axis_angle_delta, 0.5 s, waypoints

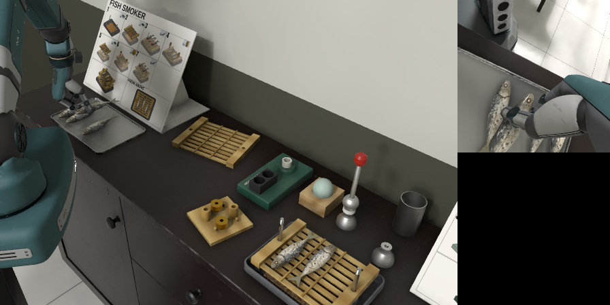R 107 567 913, 57 19 -80, -75 -26 -60, 0, tips 52 42 119, 20 50 122, 5 40 64. Base. Camera 343 -625 1597, 12 79 -60, 99 -15 1

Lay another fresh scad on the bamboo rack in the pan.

position: 5.3 -2.4 1.2; rotation: 0.00 0.00 -1.00 24.9; thumb: -0.9 0.6 0.0; index: 0.0 -0.3 -0.1; middle: 0.0 0.0 0.0
base: 0.0 0.0 0.0
